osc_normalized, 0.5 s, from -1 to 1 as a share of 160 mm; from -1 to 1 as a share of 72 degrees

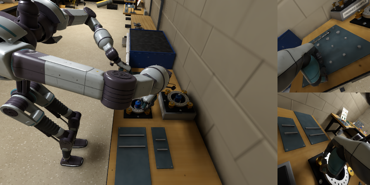R 694 -95 862, 0 -1 -100, -82 -58 0, 0, tips 24 43 134, 28 70 136, 9 56 79. L 539 324 806, 0 -1 -100, -100 -4 0, 9, tips 24 -37 133, 26 -79 135, 9 -55 92. Base. Camera 548 -707 1554, 9 74 -66, 100 -5 8

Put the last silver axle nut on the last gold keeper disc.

[0.000, 0.000, 0.000, 0.000, 0.000, 0.000, 1.00, 0.000, 0.000, 0.000, 0.000, 0.000, 0.000, 0.000, 0.000, 0.000, 0.000, 0.000, 0.000, 0.000, 0.000, 0.000, 0.98, 0.000, -0.037, 0.000, 0.005, 0.047, 0.001, 0.000, 0.000, 0.000, 0.000, 0.000, 0.000]
